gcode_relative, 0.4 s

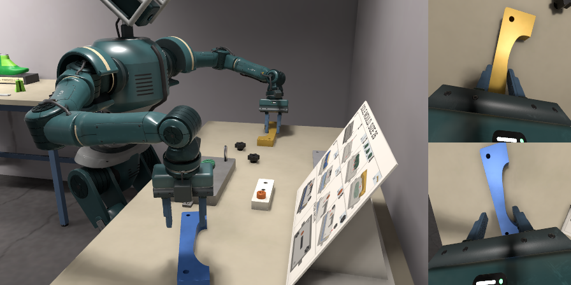R 497 -434 85, -9 15 -98, 87 49 0, 55. L 390 389 26, 9 -35 -93, -97 -23 -1, 33. Base. Camera 869 -1013 484, -44 84 -33, 89 46 -2

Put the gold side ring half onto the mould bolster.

T2 G91 G1 X1.0 Y-35.9 Z52.6 A0.0 B0.0 C0.0 S0.0
